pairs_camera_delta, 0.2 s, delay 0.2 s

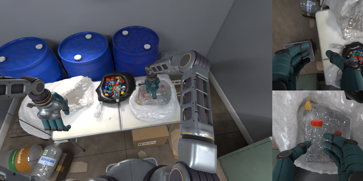R 158 29 1359, 12 57 81, -15 -80 58, 54, tips 0 -43 231, 37 37 234, 0 39 234, -37 37 234. L -453 180 895, -1 58 82, 1 -82 58, 68, tips 0 49 232, 37 -46 234, 0 -46 234, -37 -46 235. Camera 1222, 0 -58 -81

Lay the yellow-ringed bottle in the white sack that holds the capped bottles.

R: position x=+0 y=+6 z=+9 rotation rx=+0.6 ry=-0.2 rz=+0.0 grip=-15 thumb thumb_x=+0 thumb_y=+24 thumb_z=-7 index index_x=+0 index_y=-12 index_z=-3 middle middle_x=+0 middle_y=-15 middle_z=-4 ring ring_x=+0 ring_y=-9 ring_z=-2 | L: position x=+0 y=+0 z=+0 rotation rx=+0.0 ry=+0.0 rz=-0.1 grip=-1 thumb thumb_x=+0 thumb_y=+0 thumb_z=+0 index index_x=+0 index_y=+0 index_z=+0 middle middle_x=+0 middle_y=+0 middle_z=+0 ring ring_x=+0 ring_y=+0 ring_z=+0
